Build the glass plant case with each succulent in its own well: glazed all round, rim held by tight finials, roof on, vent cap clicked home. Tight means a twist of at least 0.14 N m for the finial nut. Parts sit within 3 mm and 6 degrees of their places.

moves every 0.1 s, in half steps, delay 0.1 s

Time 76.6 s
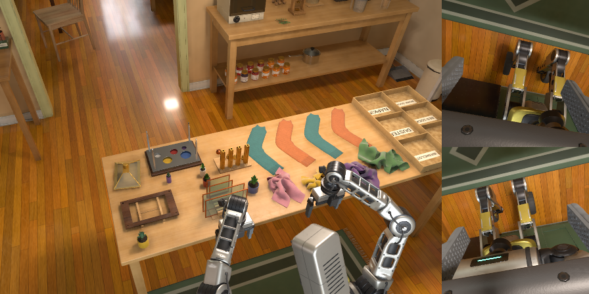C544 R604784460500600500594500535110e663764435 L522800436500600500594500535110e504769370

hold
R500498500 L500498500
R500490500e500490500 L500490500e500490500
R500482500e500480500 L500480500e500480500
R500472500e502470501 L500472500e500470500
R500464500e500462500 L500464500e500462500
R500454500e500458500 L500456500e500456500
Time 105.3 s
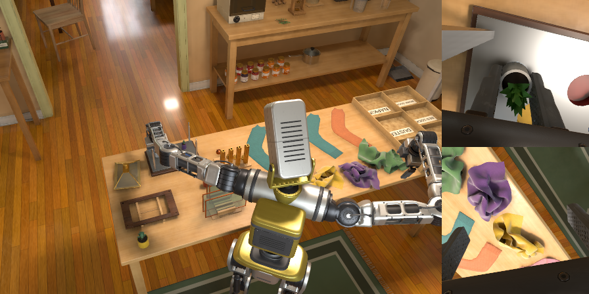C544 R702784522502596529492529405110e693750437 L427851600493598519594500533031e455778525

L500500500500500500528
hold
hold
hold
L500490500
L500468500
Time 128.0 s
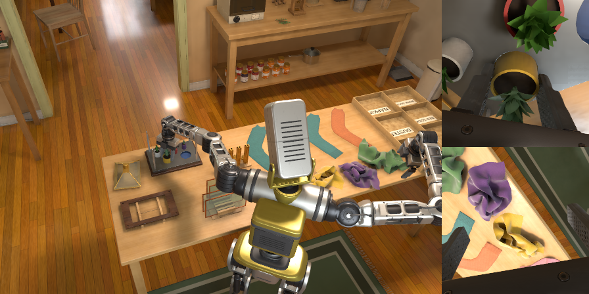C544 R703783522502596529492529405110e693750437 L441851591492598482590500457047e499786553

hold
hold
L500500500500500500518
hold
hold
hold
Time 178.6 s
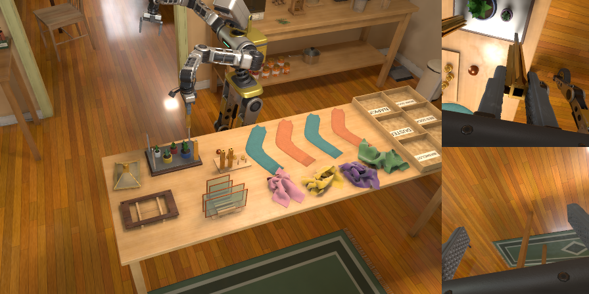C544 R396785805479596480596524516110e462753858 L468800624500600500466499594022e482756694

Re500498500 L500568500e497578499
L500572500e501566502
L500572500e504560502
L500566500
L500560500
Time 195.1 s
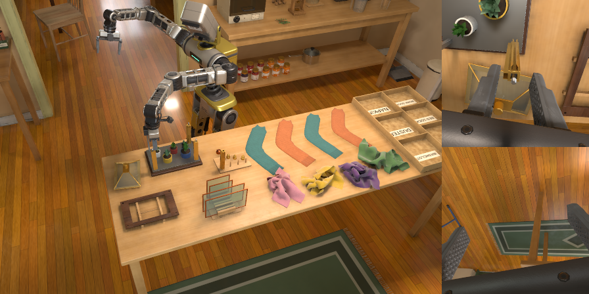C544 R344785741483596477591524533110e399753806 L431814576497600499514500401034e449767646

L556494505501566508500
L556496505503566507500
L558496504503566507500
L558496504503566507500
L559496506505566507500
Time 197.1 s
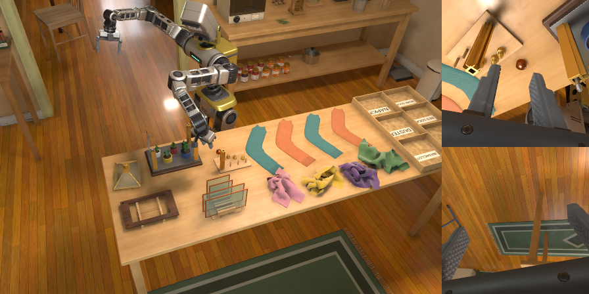C544 R344785741483596477591524533110e399753806 L496817581522594526424500564034e455757632

L563528500505564491500
L556524498503556492500
L540520498502544495500
L525512498501528497500
L511504500501512497500
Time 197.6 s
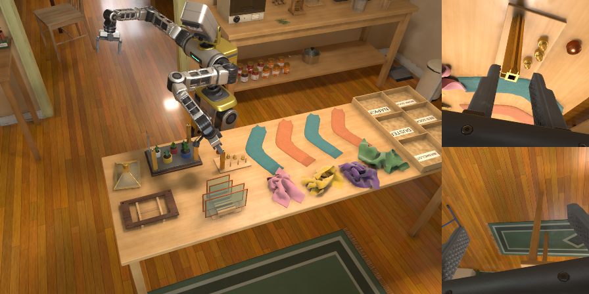C544 R344785741483596477591524533110e399753806 L510824581537592515463500593034e454761634

hold
hold
L500500500500500500500
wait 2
L509522501
L517542504
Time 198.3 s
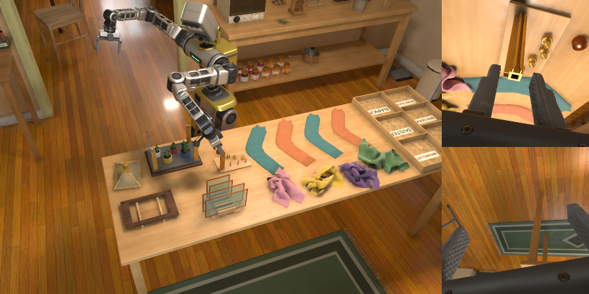C544 R344785741483596477591524533110e399753806 L511824581538591514466500594034e454761634

L519546505
L515536505500502500500
L510520502
hold
hold
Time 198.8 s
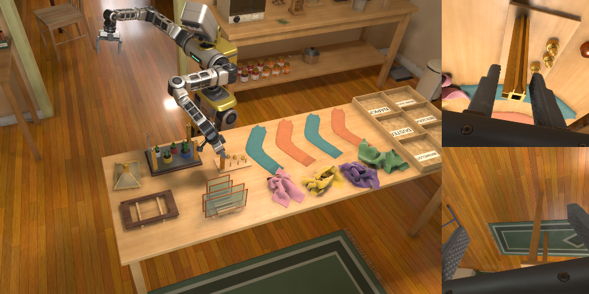C544 R344785741483596477591524533110e399753806 L515833582539591514467500594034e454766632

hold
L500500500500500500466
hold
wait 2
L500488500
L500466500
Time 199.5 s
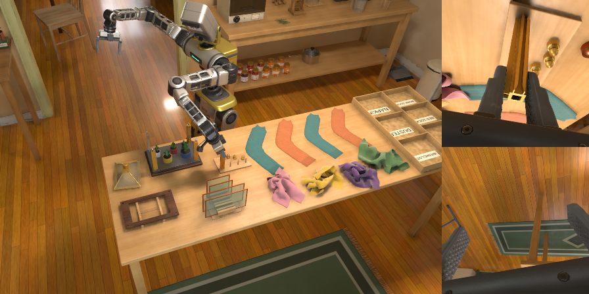C544 R344785741483596477591524533110e399753806 L515833582539591514467500594022e454766632

L498444501e500466504
L496434502500498500500e500456506
L484426504500492500500e498460512
L465416510500484500500
L445410514500476500500
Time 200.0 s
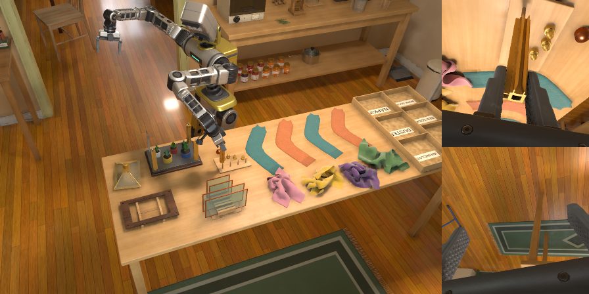C544 R344785741483596477591524533110e399753806 L513819582538591514465500594022e454758634

L432408520500468500500
L427406522500466500500
L427408522500466500500
L420414522503462501500
L409426525503458501500e507460517
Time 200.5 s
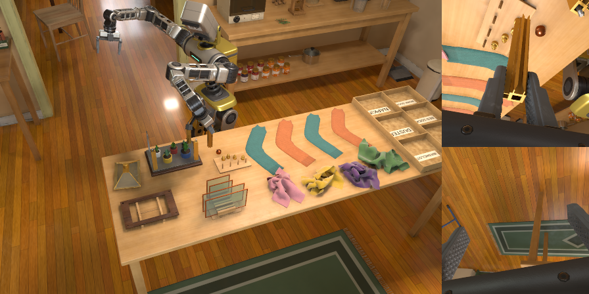C544 R344785741483596477591524533110e399753806 L496795587533591523441501581022e452749641

L397442528500452500500e513442521
L389460531500448500500e517436525
L383476532501446502500e518442518
L379492531501446502500e519452514
L376502530501446502500e520458511
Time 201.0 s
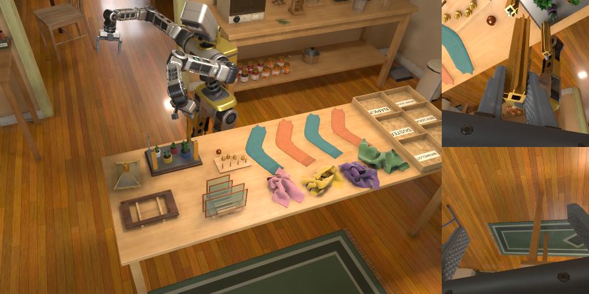C544 R344785741483596477591525533110e399753806 L469781594520591535412501548022e456736647

L376506530501444502500e521462504
L376510530499444503500e520468500
L376516530499444503500e513482499
L375520528499444503500e497502503
L379522527502446504500e485520506
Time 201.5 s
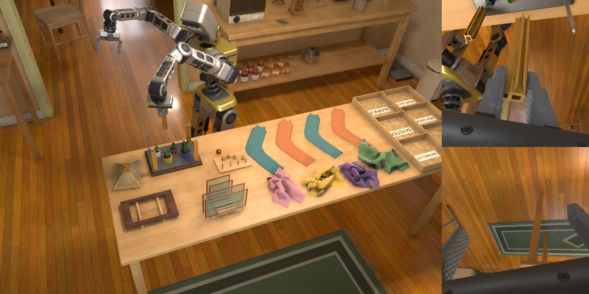C544 R344785741483596477591524533110e399753806 L440782601503592540400501505022e460728648

L399528523502456504500e483524507
L433534515501470502500
L464528508501482502500
L486516504
L496504500
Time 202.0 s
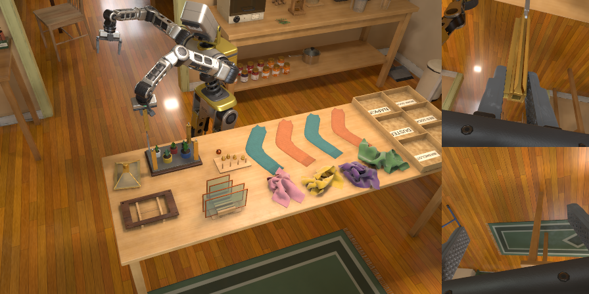C544 R344785741483596477591524533110e399753806 L416789607488591539405501468022e456733649

hold
hold
L500502500
L503506501
L503510501500502500500
L503512501
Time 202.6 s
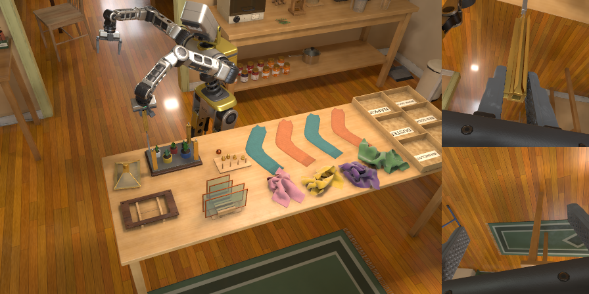C544 R344785741483596477591524533110e399753806 L415790607486591539406500466022e456733650

L501512502
L501512502
L500510500
L500510500
L500510500
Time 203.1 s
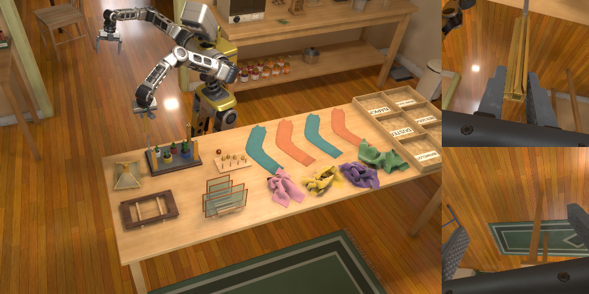C544 R344785741483596477591524533110e399753806 L416793607487591539406500467022e455734650

L500512500
L500512500
L500512500
L500510500
L500510500
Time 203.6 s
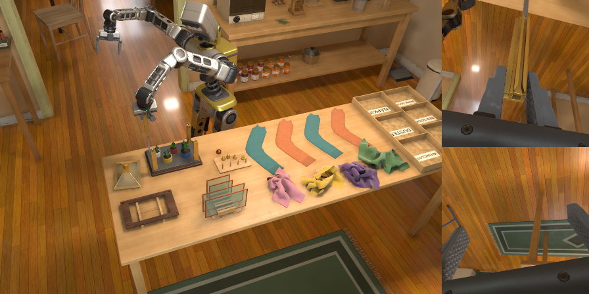C544 R344785741483596477591524533110e399753806 L415796607486591539406500467022e455736650

L500510500
hold
L500502500
hold
hold
L500522500
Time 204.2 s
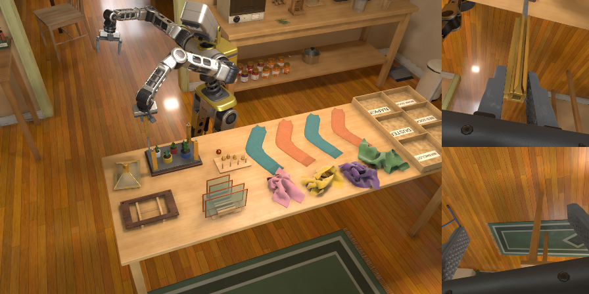C544 R344785741483596477591524533110e399753806 L416799607487591538406500467022e454737650

L500544500e497512497
L500562500e492522497
L500568500e491526495
L500572500e491530493
L500570500e492530492
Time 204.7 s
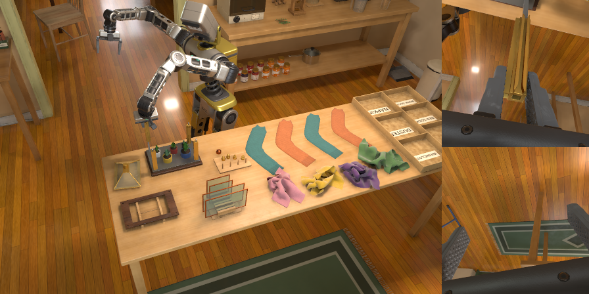C544 R344785741483596477591524533110e399753806 L416808607487591539406500467022e453741649

L500566500e492532492
L500558500e495528493
L500544500e498520494
L501528502
L500512500
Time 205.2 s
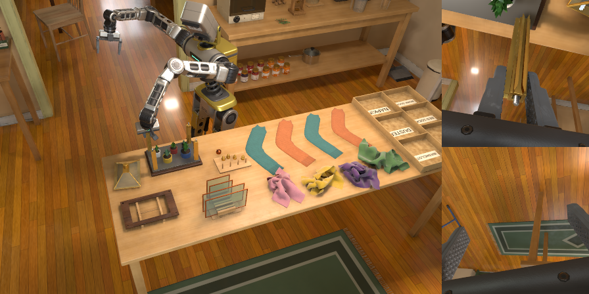C544 R344785741483596477591524533110e399753806 L416827607486591539406500467022e451749647

hold
hold
L501502502500500500515
L501502502500500500510
hold
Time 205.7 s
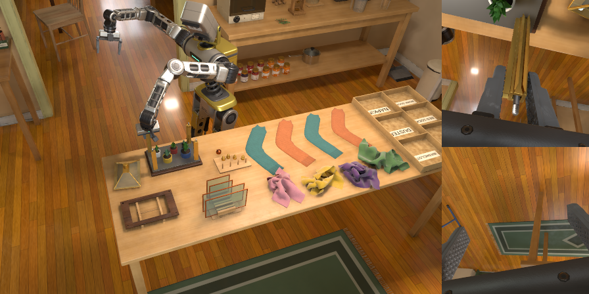C544 R344785741483596477591524533110e399753806 L416828607487591539406500467036e451749646

hold
L499484498
L499460498
L504434494498504501500
L514416488497510499500
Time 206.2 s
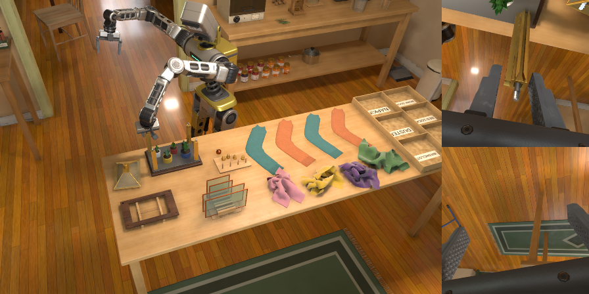C544 R344785741483596477591524533110e399753806 L416823607487591538405500467032e451748647

L527408471495520498500e518458490
L545410453493532499500e523462473
L559414439491542499500e526468463
L564416434490546498500e529472460
L565420432488548498500
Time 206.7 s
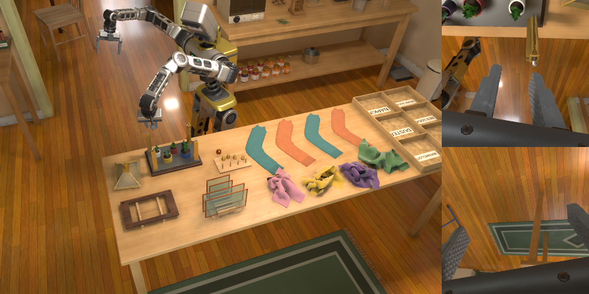C544 R344785741483596477591524533110e399753806 L426799596497594535400499494032e456738644

L569430426489550500500
L574446417488554503500
L580464410486558504500e536486452
L582478407487562505500e537488454
L582492407488564507500e535494455
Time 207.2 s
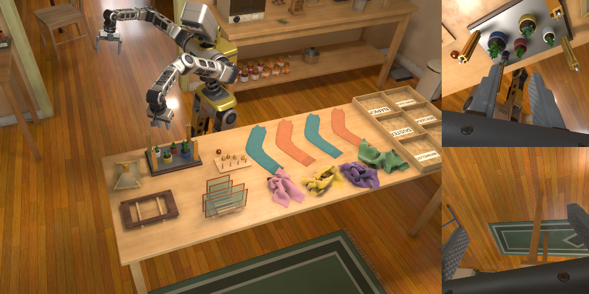C544 R344785741483596477591524533110e399753806 L446784575510597522409500542032e464733632

L582504407488564507500e530506457
L580512406489564509500
L578520407489564511500
L576528407490562513500
L575536410492560512500
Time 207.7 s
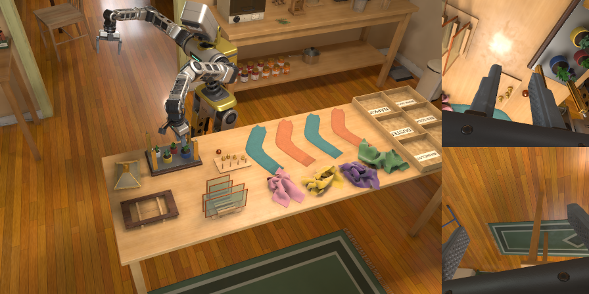C544 R344785741483596477591524533110e399753806 L468787550509599506447499585032e474734619

L572540413495560513500
L562540426496552510500
L548532443497538508500
L527518467498524505500
L510508487
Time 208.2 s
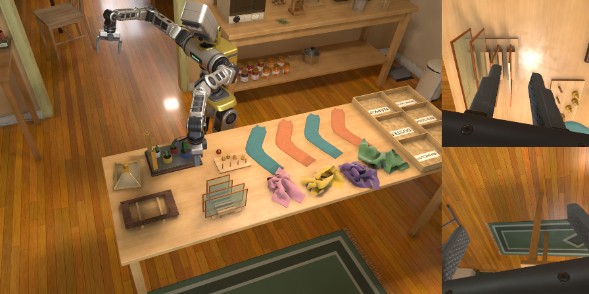C544 R344785741483596477591524533110e399753806 L484796531501600500489500599032e491744603

hold
L498500501500500500500
hold
hold
L500500500 B503500505
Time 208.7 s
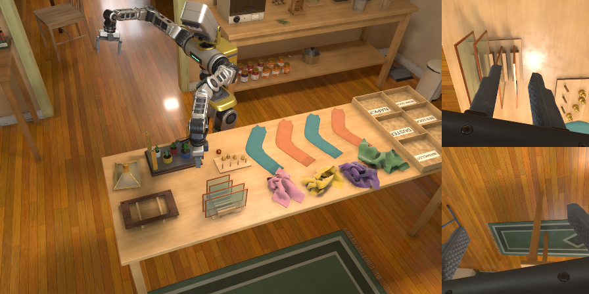C544 R344785741483596477591524533110e399753806 L484796530500600500492500600032e493746602

B513500518
L501502497 B527501535
R497502493 L500504496 B540502551
R497502491 B548503561
L501502497 B549503563
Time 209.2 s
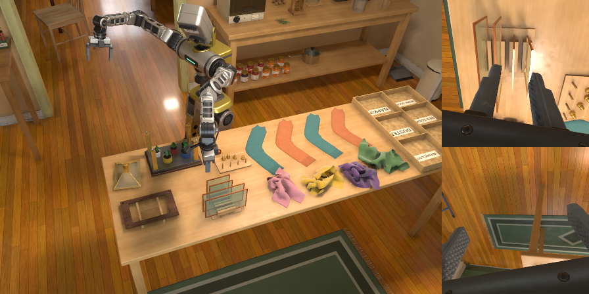C544 R333785715486596475587525543110e384753790 L497796522500600500480500598032e497746596

B545502558
B536501547
B523501531
L498498502 B509501513
R501498508 L498496504
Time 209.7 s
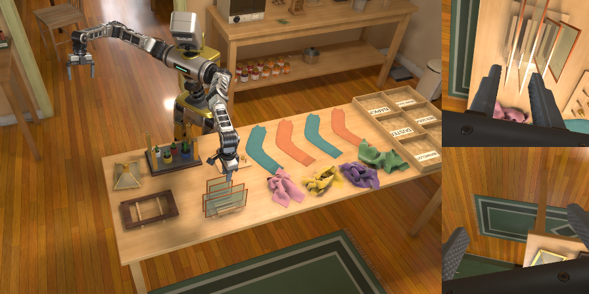C544 R321785674490596473578524557110e357752753 L516797512500600500464500593032e504746584

R501498508
hold
hold
hold
L500500500
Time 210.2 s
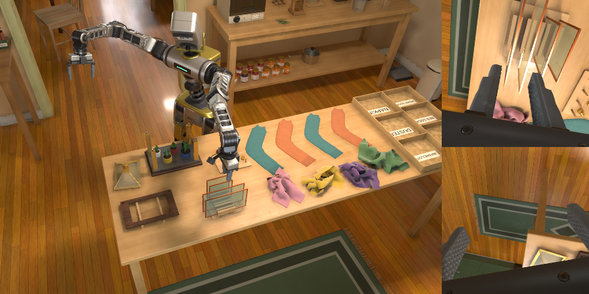C544 R322785675490596473578524557110e357753753 L516796513500600500464500593032e505746584

hold
hold
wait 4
L504498500500498500500
L506498499498494502500
L510496497498492502500
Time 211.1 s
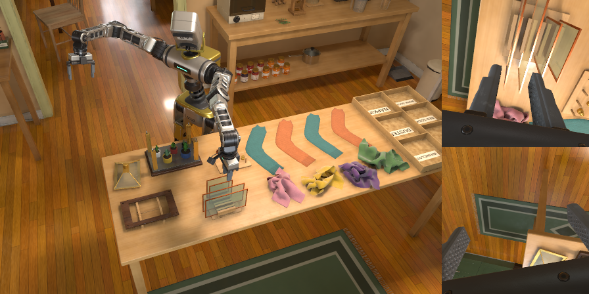C544 R322785675490596473578524557110e357753753 L517796513500600500463500593032e505746584

L510494497498492502500
L514494496498490502500e502508500
L516494496496488502500e498506498
L515492494496488502500e502504502
L517488494494486503500e506498497
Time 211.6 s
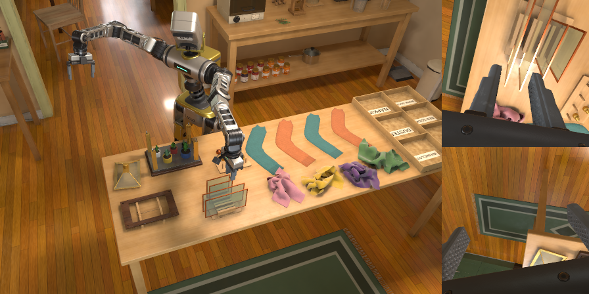C544 R322785675490596473578524557110e357753753 L520795512498600497455501589032e506746583

L521486494494484503500e508502497
L521486492492482505500e506504497
L521484490492482505500e508504499
L521480490492482505500e510504501
L521476490491482505500e510500497
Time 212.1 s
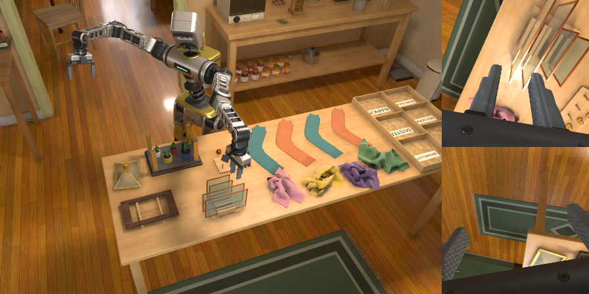C544 R322785675490596473578524557110e357753753 L525791510495599491441504581032e508747583

L521474488491482505500e510502501
L521472488488482503500e506504497
L519470486488484503500e508504499
L514468484489484505500e512504501
L512464485487484506500e510502497
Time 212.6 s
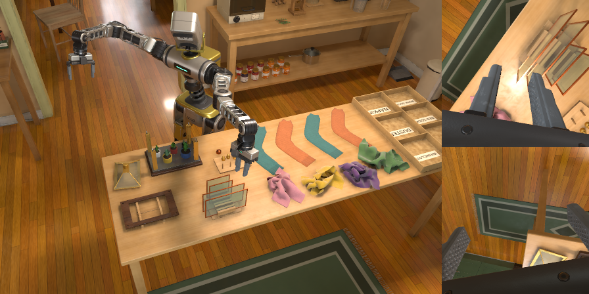C544 R322785675490596473578524557110e357753753 L530783506493598480429509570032e510748583

L510464485486486504500e506504499
L504462485486488504500e506504497
L500460486486490504500e506504497
L496462486486492504500e504504498
L490464487488494503500e508504499
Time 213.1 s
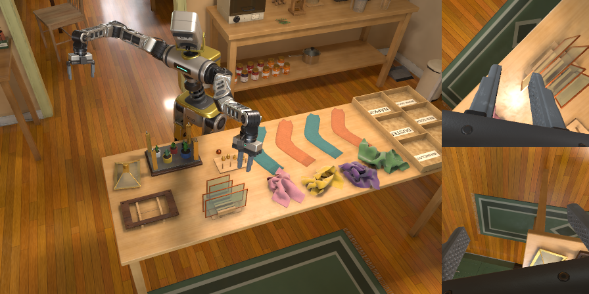C544 R322785675490596473578524557110e357753753 L532774503493595469421514560032e512749583

L483466488488496503500e506504497
L479468488490500503500e508506499
L477472491492502501500e506506499
L475478491494504499500e508504499
L473482491494508497500e508508501
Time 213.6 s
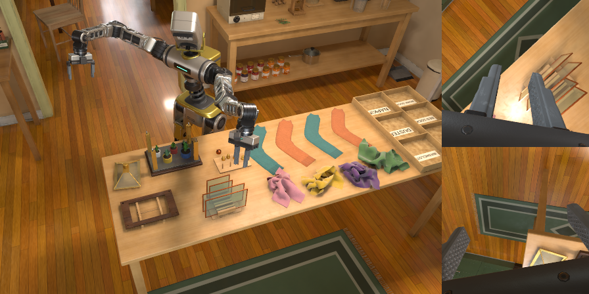C544 R322785675490596473578525557110e357753753 L527764500493591460420519557032e514750582

L473488493496510496500e508506501
L473494495496512496500e506510497
L472500497499512494500e508508499
L470506501501512494500e510512499
L468514504503514494500e510510497
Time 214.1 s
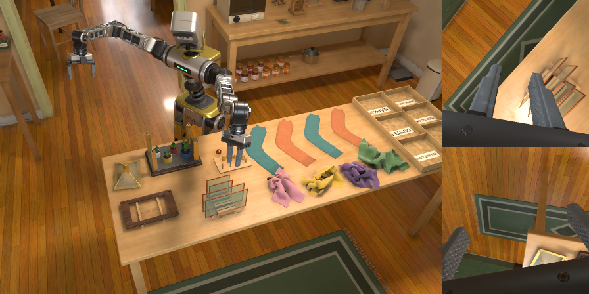C544 R322785675490596473578524557110e357753753 L520762498493590458427524563032e516751582

L474518501503514494500e510508499
L480518500503516492500e512506501
L488520501503516492500e514508500
L490524503503518492500e516510498
L490530503505518491500e518508500
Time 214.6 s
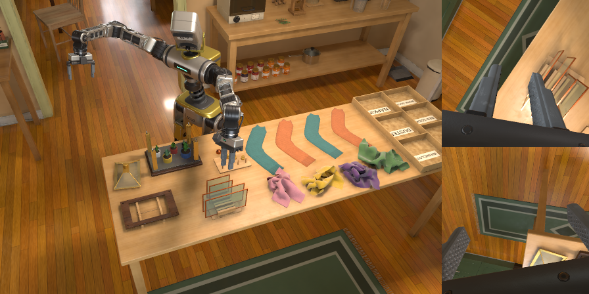C544 R322785675490596473578524557110e357753753 L514767499495592461438527573032e519754582

L491536505509516491500e514508502
L493540509509514491500e516508498
L493544511511514493500e512508501
L497546512513512494500e512510503
L498546514514512496500e514506502
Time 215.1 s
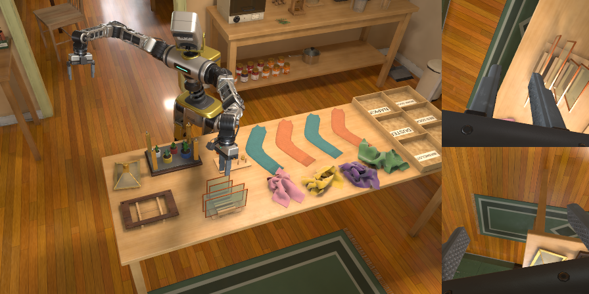C544 R322785675490596473578524557110e357753753 L512778501498595470451525584032e523756582

L502550516513512494500e514512502
L506548517514510496500e514510502
L504544518514508498500e514506502
L508546519514506498500e514508500
L506544519514506496500e510508501
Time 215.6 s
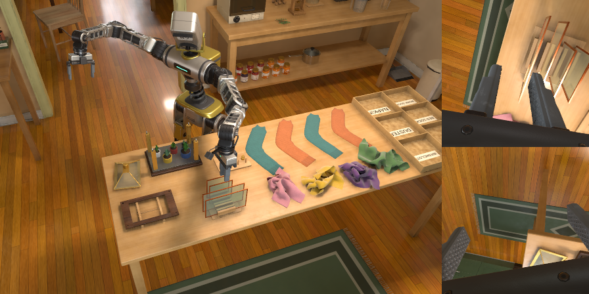C544 R322785675490596473578524557110e357753753 L513791505499598482460516590032e527759582

L508542519514504498500e510508503
L508536517512504499500e508506501
L510534517512504499500e506504501
L508530515510502499500e508504503
L508526513508500501500e510504503
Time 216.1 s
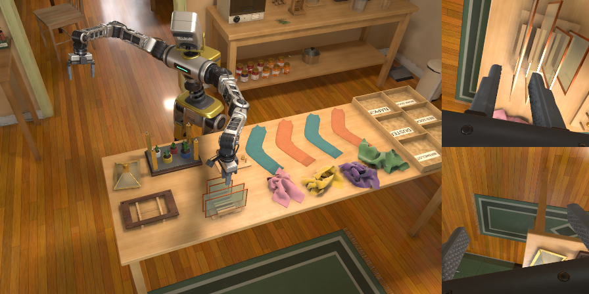C544 R322785675490596473578524557110e357753753 L515801510500600494464506593032e529760583

L508522513508500501500e506504501
L505518511506502499500e506502499
L505514508506502499500
L503508506
L502504504
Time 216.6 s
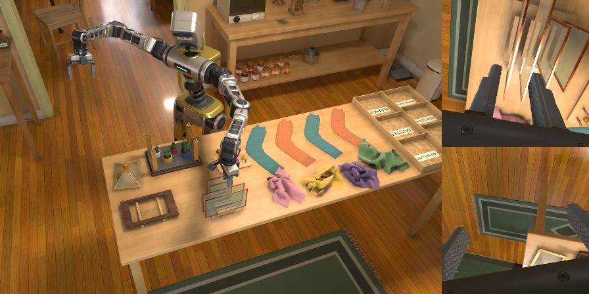C544 R322785675490596473578524557110e357753753 L517806513500600500464500593032e531761583

hold
L500500500
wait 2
L500520500500500500490
L500540500
L502562500
